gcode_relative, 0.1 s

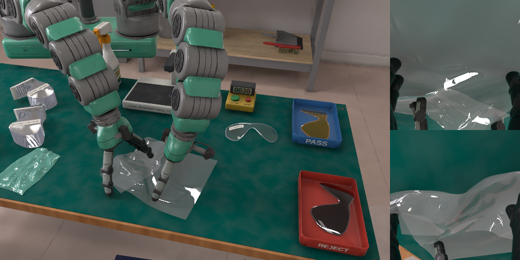R 738 250 16, 10 22 -97, -85 52 3, 126, tips 0 -77 145, 12 85 143, -12 74 147. L 752 347 17, -12 -28 -95, 95 -31 -2, 126, tips 0 74 146, 12 -74 146, -12 -74 146. Camera 1374 393 621, -80 3 -60, 3 100 1

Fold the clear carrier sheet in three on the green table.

T1 G91 G1 X-1.7 Y1.1 Z0.3 A0.0 B0.0 C0.1 S126.1
T1 M100 (index) 0.0 -1.9 0.4
